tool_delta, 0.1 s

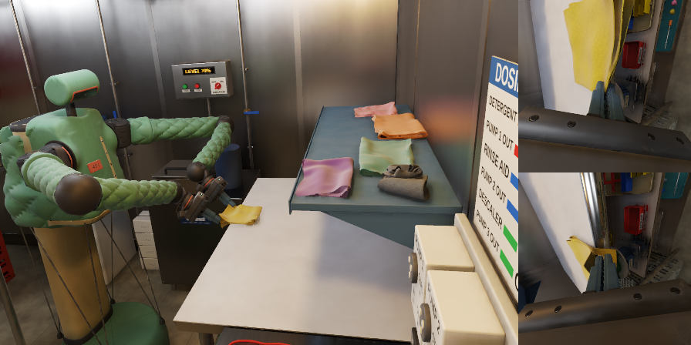R -220 729 1492, 79 62 -4, -61 79 3, 2. L -172 730 1623, 68 63 -37, -56 77 30, 4. Base. Camera 1646, -3 34 94, 100 8 0

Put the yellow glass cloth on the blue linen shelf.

R500500500500500500498 L500500500500500500498 B500500500
